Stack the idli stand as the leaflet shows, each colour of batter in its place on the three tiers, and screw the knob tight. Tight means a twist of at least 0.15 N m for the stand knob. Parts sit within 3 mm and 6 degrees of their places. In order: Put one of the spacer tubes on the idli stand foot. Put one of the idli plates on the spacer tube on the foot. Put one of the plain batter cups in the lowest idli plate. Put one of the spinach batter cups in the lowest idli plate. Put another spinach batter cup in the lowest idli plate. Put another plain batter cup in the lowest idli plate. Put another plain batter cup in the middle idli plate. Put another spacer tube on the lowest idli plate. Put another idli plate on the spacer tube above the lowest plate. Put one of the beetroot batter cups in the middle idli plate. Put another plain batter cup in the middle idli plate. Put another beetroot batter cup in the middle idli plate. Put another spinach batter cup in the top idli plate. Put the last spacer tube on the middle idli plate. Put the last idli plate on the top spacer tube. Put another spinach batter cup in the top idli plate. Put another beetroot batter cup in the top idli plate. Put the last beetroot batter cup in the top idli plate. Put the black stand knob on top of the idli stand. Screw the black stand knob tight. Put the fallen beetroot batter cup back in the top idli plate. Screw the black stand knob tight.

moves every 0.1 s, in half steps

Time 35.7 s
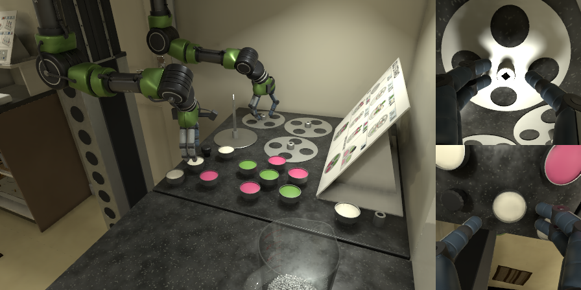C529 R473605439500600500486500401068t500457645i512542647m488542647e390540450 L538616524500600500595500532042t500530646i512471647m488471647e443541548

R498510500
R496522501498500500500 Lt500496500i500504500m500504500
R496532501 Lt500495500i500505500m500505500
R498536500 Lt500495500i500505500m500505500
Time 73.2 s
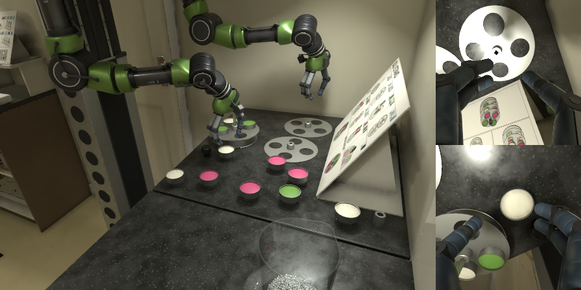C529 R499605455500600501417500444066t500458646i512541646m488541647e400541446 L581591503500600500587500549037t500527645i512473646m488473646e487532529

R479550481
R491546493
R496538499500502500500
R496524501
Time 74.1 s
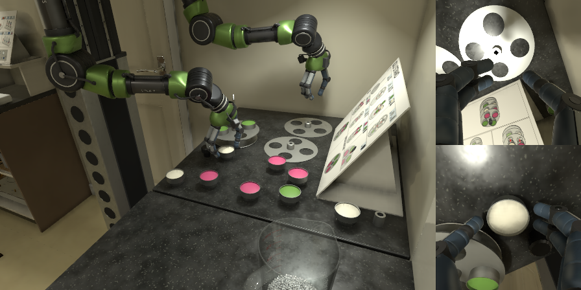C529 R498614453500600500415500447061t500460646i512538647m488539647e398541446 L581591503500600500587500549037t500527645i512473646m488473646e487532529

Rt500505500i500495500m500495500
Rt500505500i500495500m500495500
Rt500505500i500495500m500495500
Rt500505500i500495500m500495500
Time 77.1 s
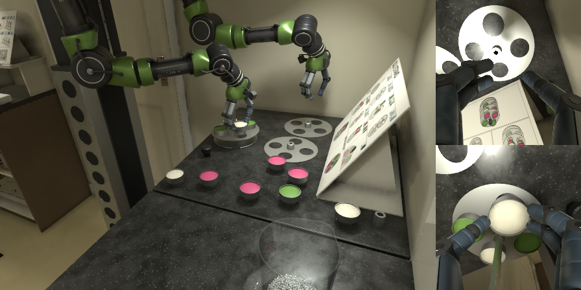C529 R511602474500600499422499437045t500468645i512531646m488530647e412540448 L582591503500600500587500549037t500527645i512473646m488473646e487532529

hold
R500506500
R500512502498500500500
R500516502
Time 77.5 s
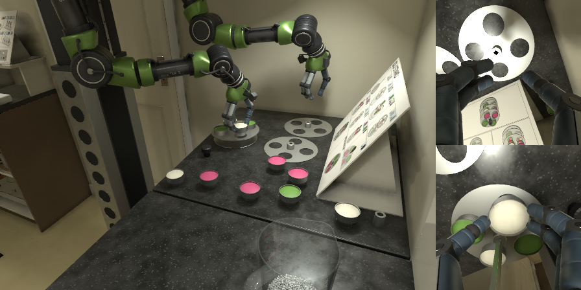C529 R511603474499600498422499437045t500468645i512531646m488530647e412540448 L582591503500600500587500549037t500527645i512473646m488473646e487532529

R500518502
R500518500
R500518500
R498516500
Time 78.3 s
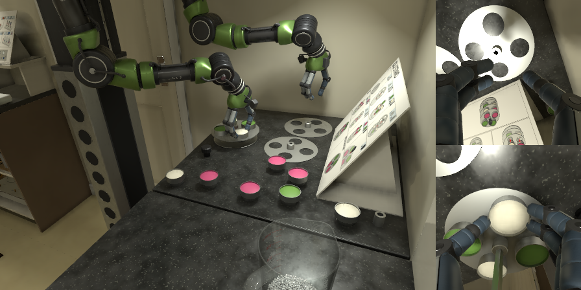C529 R511609474499600498422498437045t500468645i512531646m488530647e413540448 L582591503500600500587500549037t500527645i512473646m488473646e487532529

Rt500499500i500501500m500501500
Rt500498500i500502500m500502500
Rt500497500i500503500m500503500
Rt500496500i500504500m500504500
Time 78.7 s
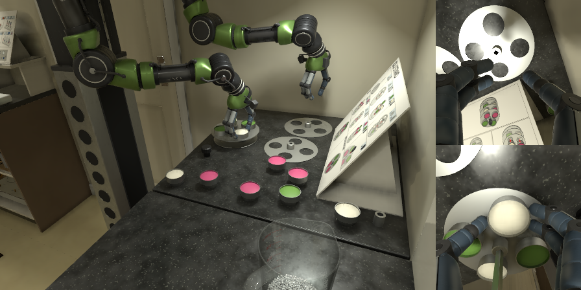C529 R511609474499600498422498437051t500466645i512534647m488533647e414540448 L582591503500600500587500549037t500527645i512473646m488473646e487532529

Rt500494500i500505500m500507500
Rm500505500
Rt500497500
hold
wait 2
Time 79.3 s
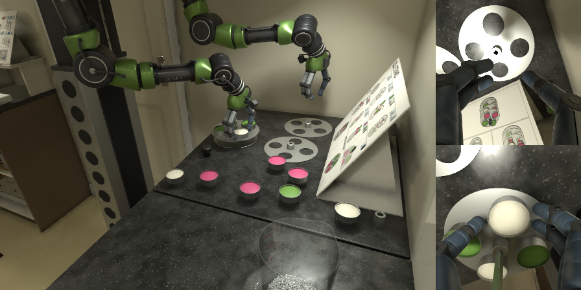C529 R511609474499600498422498437060t500460645i512538647m488538647e414540448 L582591503500600500587500549037t500527645i512473646m488473646e487532529

R498484498m500501500
R497468496t500499500i500501500
R501448492
R505440481m500501500
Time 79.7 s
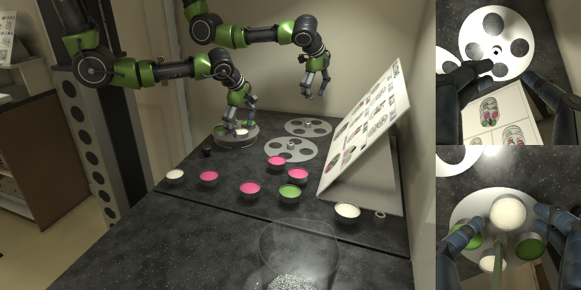C529 R511604473500600498422498437062t500460645i512539647m488538647e413540448 L582591503500600500587500549037t500527645i512473646m488473646e487532529

R514448456500506500500
R522464428500510500500t500499500i500501500m500501500
R527482399502516500500
R528492381502518500500
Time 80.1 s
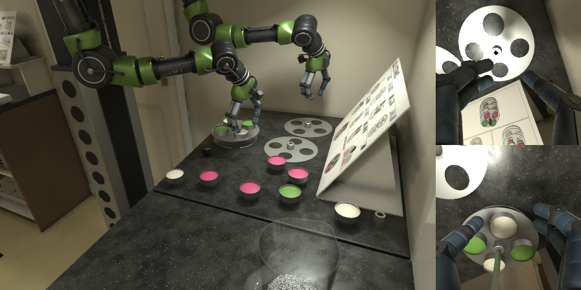C529 R515598461500600499419499442063t500459645i512539647m488539647e414540447 L582591503500600500587500549037t500527645i512473646m488473646e487532529

R529496373500518500500
R531496371500518500500i500501500m500501500
R533496370500520500500
R531498371500520500500
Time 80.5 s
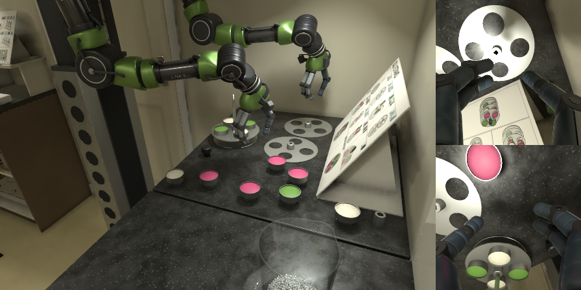C529 R521598440499600500413499451064t500459645i512540646m488540647e419539444 L582591503500600500587500549037t500527645i512473646m488473646e487532529

R531496371500520498500
R527494371498520498500t500499500m500501500
R529492371498520498500
R529490371500520500500
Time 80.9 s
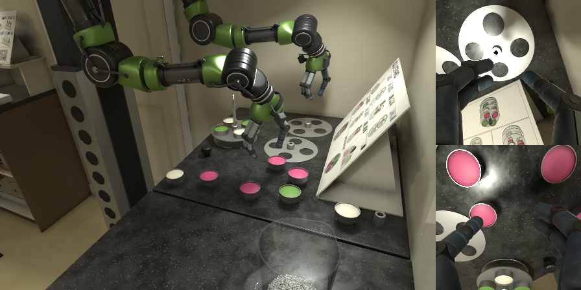C529 R526597419500600500408500461064t500459645i512540646m488540647e426538439 L582591503500600500587500549037t500527645i512473646m488473646e487532529

R529492373500518500500
R527492377500518500500i500501500
R523494388500516498500
R519494403498516498500
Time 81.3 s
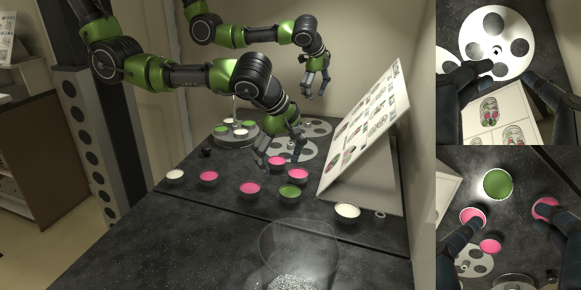C529 R531596399500600501404500471065t500458645i512540646m488540647e435534431 L582591503500600500587500549037t500527645i512473646m488473646e487532529

R514496425498512498500
R511496448498508500500
R508496471
R502496488500502500500
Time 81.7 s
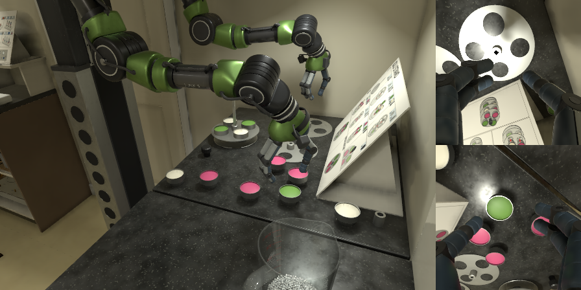C529 R533596390500600500403500475065t500458645i512541646m488540647e439531426 L581591503500600500587500549037t500527645i512473646m488473646e487532529

hold
R498498500
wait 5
R498498502
hold
hold
hold
hold
Re504506499 Le504506497
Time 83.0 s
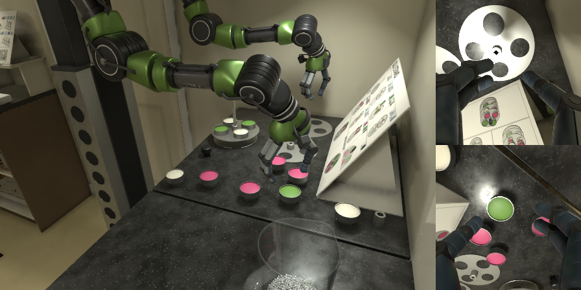C529 R533596390500600500403500475065t500458645i512541646m488540647e440531426 L582591503500600500587500549037t500527645i512473646m488473646e487532529

Re502514500 L498496500e504512497
R498498500e502520500 Le504520497
R498496500e502524500 Le504522497
Re502528500 Le504526497
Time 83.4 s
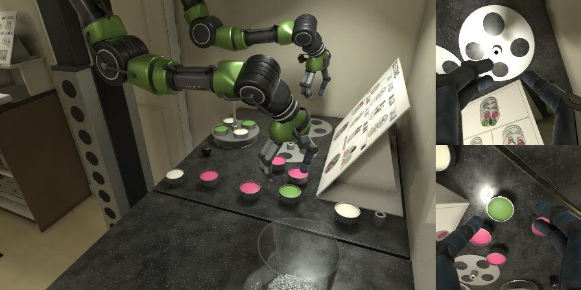C529 R533596390500600500403500475065t500458645i512541646m488540647e439534426 L582591503500600500587500549037t500527645i512473646m488473646e487535529

Re502532500 Le506530497
Re504536499 Le506534497
Re504540497 Le506538497
Re506544497 Le508542497
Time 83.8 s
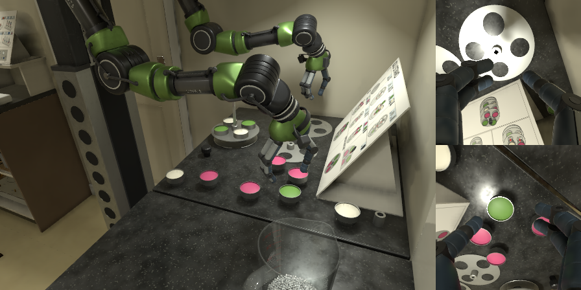C529 R533596390500600500403500475065t500458645i512541646m488540647e439540426 L581591503500600500587500549037t500527645i512473646m488473646e487540529

Re506546497 Le508544497
Re508548497 Le510546497
Re508548497 Le511548494
Re510550497 Le513548494
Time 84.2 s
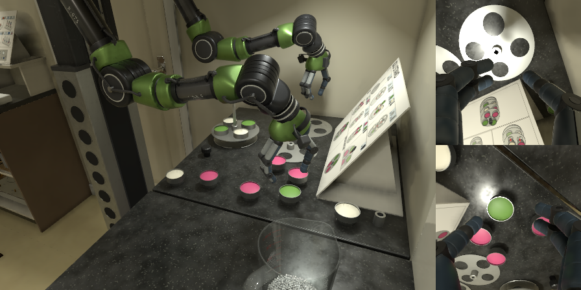C529 R533596390500600500403500475065t500458645i512541646m488540647e439548426 L581591503500600500587500549037t500527645i512473646m488473646e487548529

Re509550495 Le513548494
Re511548494 Le515548494
Re511548494 Le515546494
Re513546494 Le515546494
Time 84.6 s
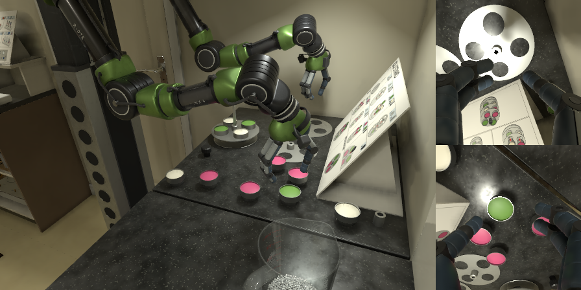C529 R533596390500600500403500475065t500458645i512541646m488540647e441556425 L582591503500600500587500549037t500527645i512473646m488473646e489557528

Re513546494 Le517544494
Re515546492 Le517544492
Re515546492 Le519544491
Re517546492 Le519544491
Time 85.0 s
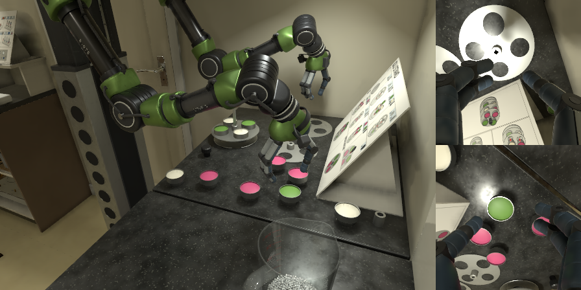C529 R533596390500600500403500475065t500458645i512541646m488540647e442564424 L582591503500600500587500549037t500527645i512473646m488473646e491564527

Re517544492 Le521544491
Re519544491 Le521542491
Re519542491 Le521542491
Re519542491 Le521540491
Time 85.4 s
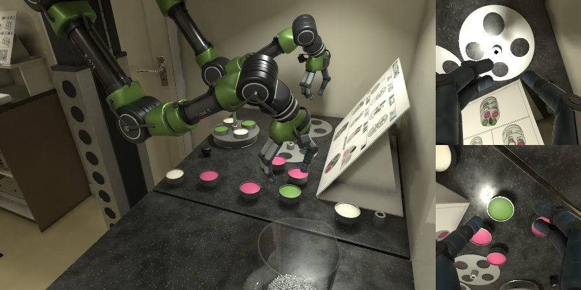C529 R533596390500600500403500475065t500458645i512541646m488540647e445572423 L582591503500600500587500549037t500527645i512473646m488473646e494572526

Re517536492 Le519534491
Re515530492 Le517528492
Re513522494 L498500502e515522494
R498500502e511518494 Le511518494
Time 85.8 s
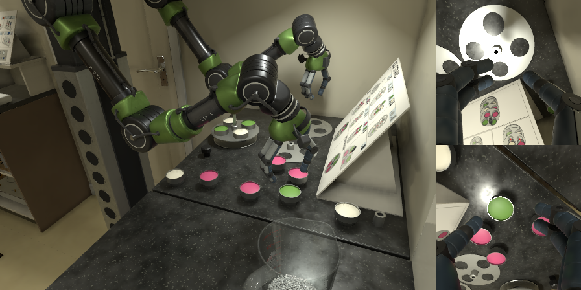C529 R533596390500600500403500475065t500458645i512541646m488540647e447578422 L582591503500600500587500549037t500527645i512473646m488473646e497577525

hold
Re508510497 Le508510497
R498500500
hold
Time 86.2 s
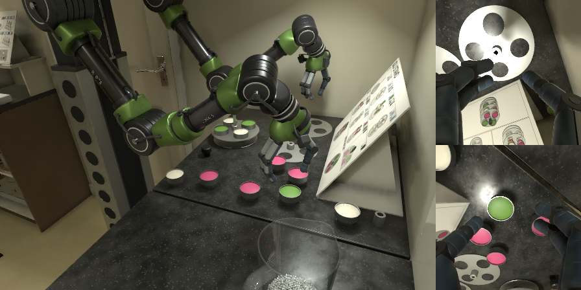C529 R533596390500600500403500475065t500458645i512541646m488540647e448580422 L581591503500600500587500549037t500527645i512473646m488473646e498579524

hold
hold
R505500495 L508500501
R517502490500502500500 L520502501m500499500
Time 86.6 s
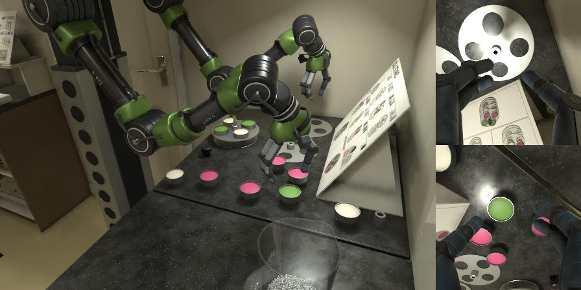C529 R534596390500600500403500475065t500458645i512541646m488540647e448580421 L582591503500600500587500549037t500527645i512473646m488473646e498579524

R530504484500504500500 L538504499t500497500i500502500m500502500
R539506478500506500500 L552506497500502500500t500499500
R551506473500506500500 L566506495t500496499i500503500m500503500
R558504468500506498500 L574506494t500499500i500501500m500501500
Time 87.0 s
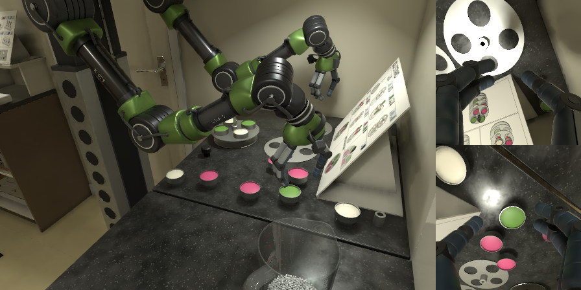C529 R541597386499600501402500478065t500458645i512541646m488540647e453576419 L591592503499600500588500548032t500525645i512476646m488475646e503575523

R564506465498506498500 L578508493t500497500i500502500m500501500
R564508463498508498500 L578510491t500501500i500500501
R564510465 L571514490500502498500t500501500
R560510469500506498500 L565518491
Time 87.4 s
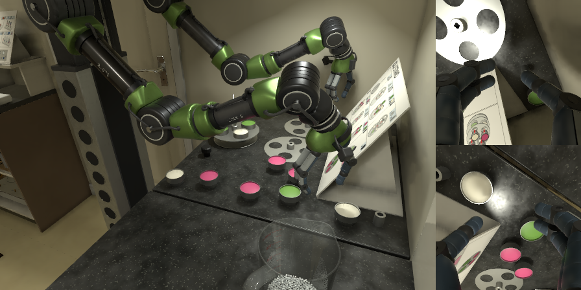C529 R552599380500600500402500482065t500458645i512541646m488540647e460569415 L604594501499600500588501547032t500525645i512476647m488476646e512568522

R553514476 L555520490i500500499
R546516482500504498500 L547518489i500500499
R539520487 L539516489
R535520489 L533514487
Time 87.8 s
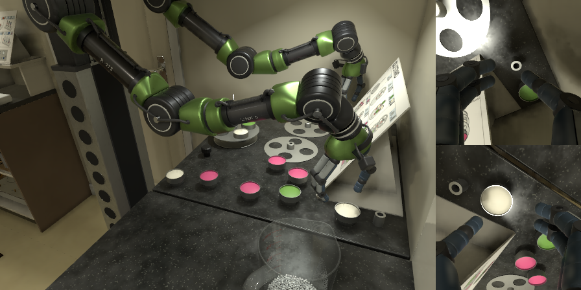C529 R560602376500600500401500484065t500458645i512541646m488540647e466562413 L613598499499600500588500547032t500525645i512476646m488476646e517562520

R527520492 L527514488
R522516495 L521512489
R514510496 L513506492
hold
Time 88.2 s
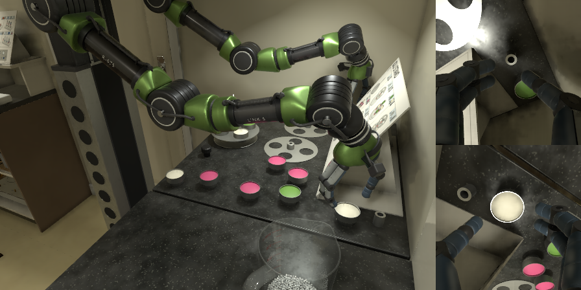C529 R564605375500600500401500484065t500458645i512541646m488540647e469558412 L616600497500600500588500547032t500525645i512476646m488476646e520558519

R500500500
R496498501500500500500
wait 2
R498504502 L500508502
R499510504 L503518504
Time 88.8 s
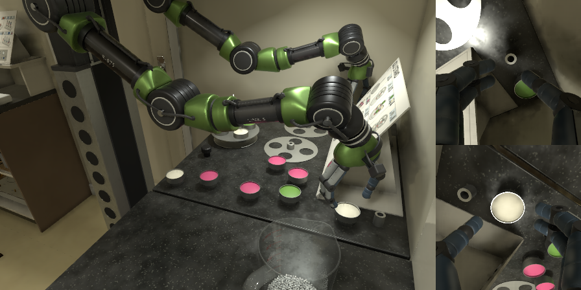C529 R564605375500600500401500484065t500458645i512541646m488540647e469558412 L617600497500600500588500547032t500525645i512476646m488476646e520557519

R501514504 L505526503
R498518502 L506532503
R500518500 L505532503
R498518500 L503534504
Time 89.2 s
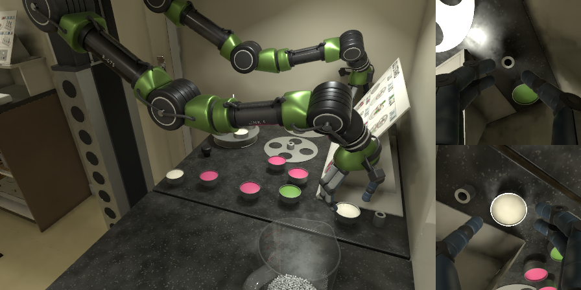C529 R564608376500600500401500484065t500458645i512541646m488540647e469558412 L618605498500600500588500547032t500525645i512476646m488476646e521557519

R498518500 L501534504
R498516502 L498534502
R498516502 L498532500
R498516502 L498528500
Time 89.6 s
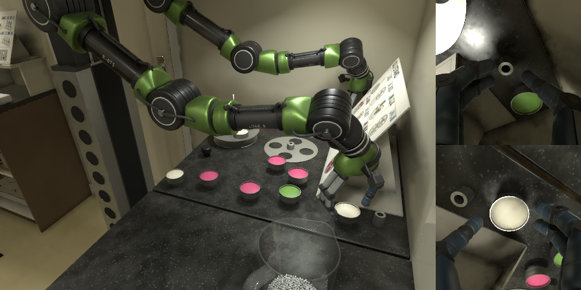C529 R565611376500600500401500484065t500458645i512541646m488540647e469558412 L618611498500600500588500547032t500525645i512476646m488476646e521557519

R498516500 L498526500
R498514500 L498522500
L498516500
hold
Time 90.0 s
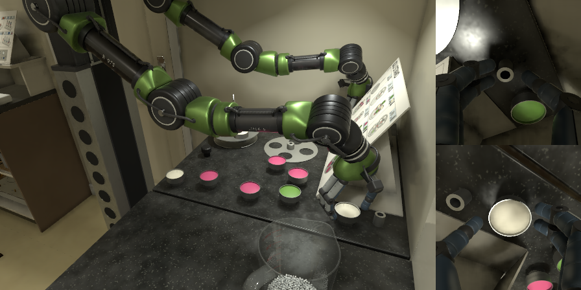C529 R565614376500600500401500484065t500458645i512541646m488540647e469558412 L619615498500600500588500547032t500525645i512476646m488476646e521556519

L496500503
Rt500504500i500496500m500496500 L496498503t500497500i500504500m500503500
Rt500505500i500495500m500495500 Lt500496500m500504500
Rt500505500i500495500m500495500 Li500504500
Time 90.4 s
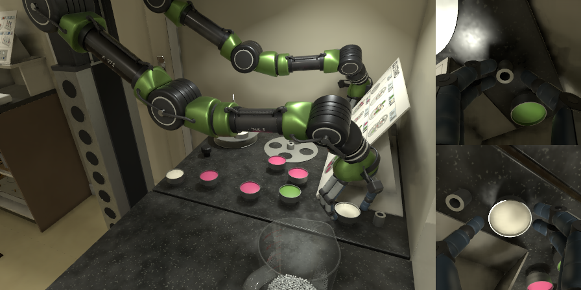C529 R565614376500600500401500484060t500461645i512538646m488538647e469558412 L619615498500600500588500547028t500523645i512478646m488478646e521556519

Rt500505500i500495500m500495500 Lt500496500i500504500m500504500
Rt500505500i500495500m500495500 Lt500496500i500504500m500504500
Rt500505500i500495500m500495500 Li500504500m500504500
Rt500505500i500495500m500495500 Lt500496500i500504500m500504500
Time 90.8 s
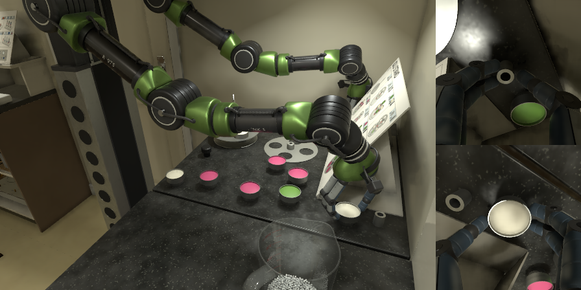C529 R565614376500600500401500484049t500467645i512533647m488532647e469558412 L619616498500600500588500547019t500518645i512482646m488482646e521556519

Rt500505500i500499500m500494500 Lt500496500i500504500m500504500
Rt500501500m500499500 Li500504500m500504500
Rt500505499i500496499m500496499 Lt500501500i500505500m500504500
Rt500509498i500492499m500493498 Lt500499500i500501500m500501500
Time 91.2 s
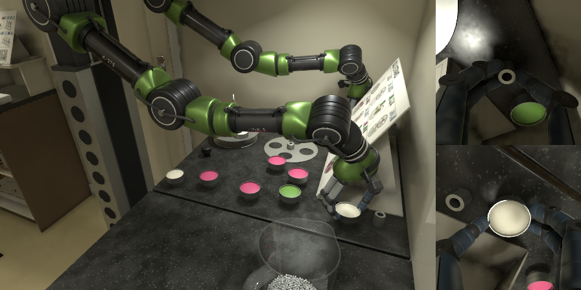C529 R565614376500600500401500484047t500468646i512533647m488531647e469558412 L619615498500600500588500547014t500516645i512485647m488486647e521556519

Rt500511497i500490498m500491497 Lt500494498i500503499m500503499
Rm500492498 Lt500489496i500505497m500505498
Rt500511497m500491498 Lt500489496i500507497m500506498
Rt500511498 Lt500490496i500509497m500507497
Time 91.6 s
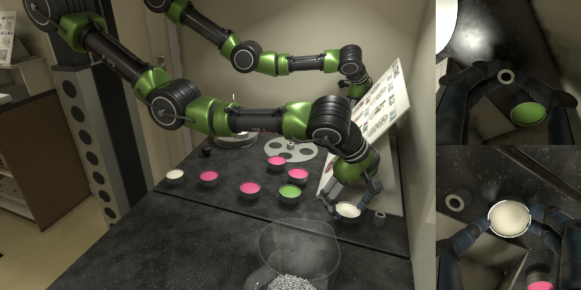C529 R565614376500600500401500484045t500469645i512532646m488530646e469558412 L619616498500600500588500547011t500514644i512485646m488486646e521556519

Lt500491497
hold
hold
hold
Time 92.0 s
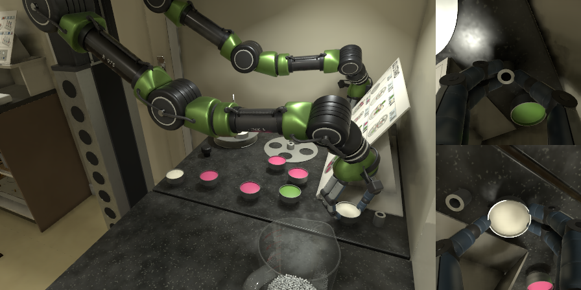C529 R565614376500600500401500484045t500469645i512532646m488530646e469558412 L619616498500600500588500547011t500514645i512486647m488487646e521556519

hold
R494498501 L496496501
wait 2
R496496503
hold
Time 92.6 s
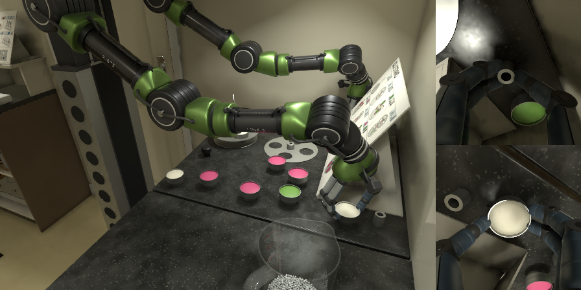C529 R564614376500600500401500484045t500469645i512532646m488530646e469558412 L618615498500600500588500547011t500514645i512486647m488487646e521557519

hold
hold
R498496500 L496494503
R498488500e508482497 L496488503e504488499
R498476500e508470497 L496478503e504476499
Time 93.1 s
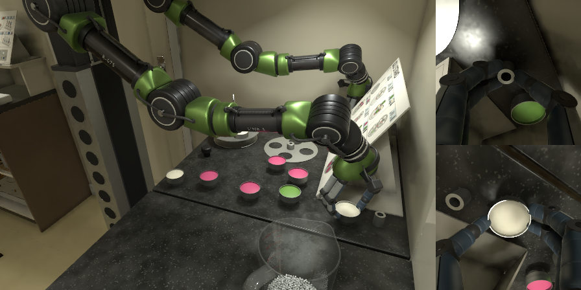C529 R565613376500600500401500484045t500469645i512532646m488530646e469558412 L618615498500600500588500547011t500514645i512486647m488487646e521557520

R496464501e506458497 L496464501e504460499
R496450501e506446497 L496450501e506446497
R496440501e506438497 L496438501e506440497
R496432501e506436497 L498432500e506436497
